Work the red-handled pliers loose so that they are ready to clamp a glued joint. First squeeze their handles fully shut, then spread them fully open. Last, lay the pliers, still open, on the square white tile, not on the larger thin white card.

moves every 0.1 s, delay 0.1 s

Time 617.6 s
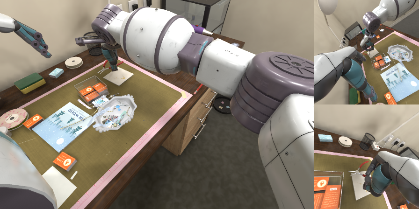C548 R452605398500600500471500596000t524547633i527568636m509556579e549549299 L402567348500600499439499421119t521514652i530370654m506370654e340590261

R503508496
R506512495
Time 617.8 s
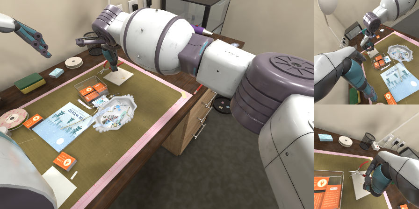C548 R452606397500600500471500596000t524547633i527568636m509556579e549550299 L402567348500600499439499421119t521514652i530370654m506370654e340590261

R508513495
R509515497
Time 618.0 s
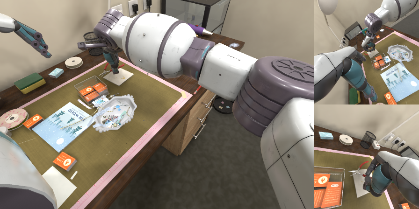C548 R453608396500600500471500596000t524547633i527568636m509556579e551551299 L402567348500600499439499421119t521514652i530370654m506370654e340590261

R509515499
R508515499e506505498
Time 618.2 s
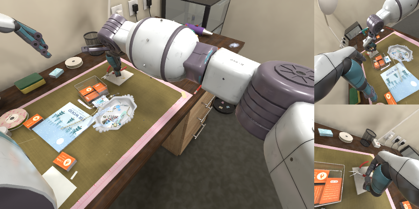C548 R455611396500600500471500596000t524547633i527568636m509556579e553553298 L402567348500600499439499421119t521514652i530370654m506370654e340590261

R508514500
R508512500
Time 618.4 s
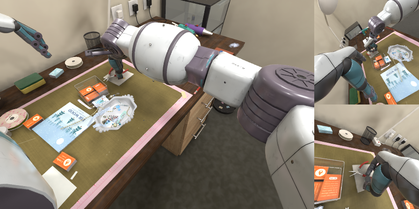C548 R457614396500600500471500596000t524547633i527568636m509556579e554554298 L402567348500600499439499421119t521514652i530370654m506370654e340590261

R508510500
R508506500
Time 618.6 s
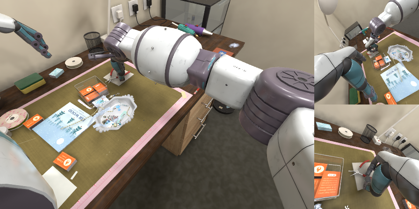C548 R458617396500600500471500596000t524546633i527567636m509556579e555556297 L402567348500600499439499421119t521514652i530370654m506370654e340590261

R507503500
R505502500
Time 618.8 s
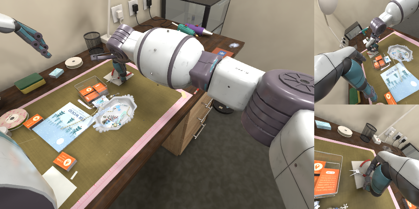C548 R460618396500600500471500596000t524546633i527567636m509556579e556556297 L402567348500600499439499421119t521514652i530370654m506370654e340590261

hold
hold
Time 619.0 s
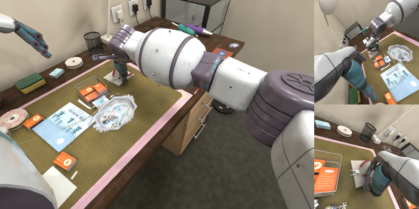C548 R460618396500600500471500596000t524546633i527567636m509556579e557557297 L402567348500600499439499421119t521514652i530370654m506370654e340590261

R502502501t502506498i502492495
R503502501t501502499i501497498
Rt500499500i499500500
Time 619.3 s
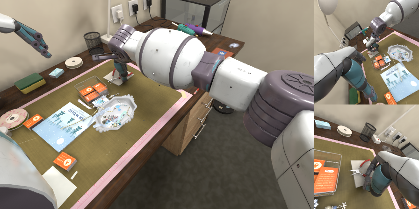C548 R461618396500600500471500596000t524546633i528567636m509556579e557557297 L402567348500600499439499421119t521514652i530370654m506370654e340590261

Ri499501500
Rt500499500
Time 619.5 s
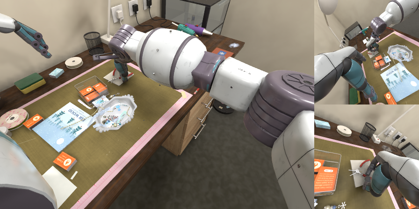C548 R461618396500600500471500596000t524545633i527568635m509556579e558557297 L402567348500600499439499421119t521514652i530370654m506370654e340590261

Rt500499500i500502500
R501500500t500497500i500504500
R501496500t500493500i499510500m500499503
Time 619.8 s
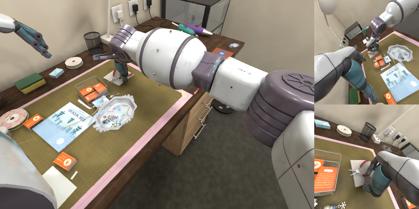C548 R461618396500600500471500596000t524545633i527568635m509556579e558557297 L402567348500600499439499421119t521514652i530370654m506370654e340590261

R500489500t500490500i498514500m500500507
R500482500t500499500i499503500m500500507
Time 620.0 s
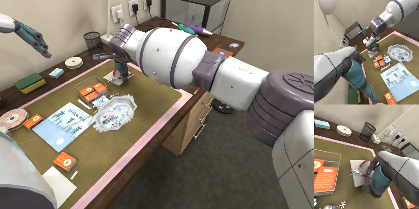C548 R461617396500600500471500596004t524541633i527575635m509555580e558556297 L402567348500600499439499421119t521514652i530370654m506370654e340590261

R500474500t500499500i500501500m500500507e502483502
R500467500t500497500i500501500m500500506
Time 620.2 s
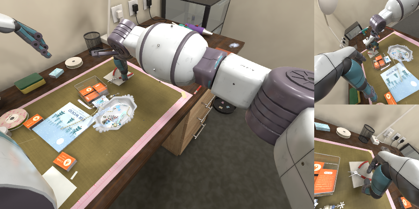C548 R461613396500600500471500596009t524538633i526579635m509556585e558555297 L402567348500600499439499421119t521514652i530370654m506370654e340590261

R500463501t500492500i499506500m500499506
R500466500t500490500i498509500
